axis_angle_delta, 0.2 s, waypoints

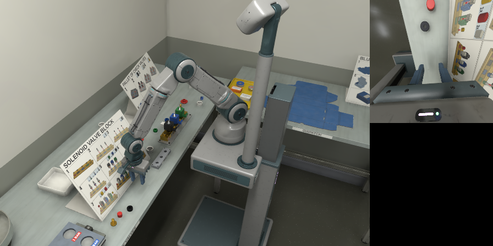R 334 409 86, 0 -6 -100, 100 2 0, 38. Base. Camera -262 1230 1148, 33 -73 -60, -91 -42 1

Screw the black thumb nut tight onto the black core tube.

position: -0.9 6.3 -2.1; rotation: 0.99 -0.15 0.00 2.5
base: 0.0 0.0 0.0
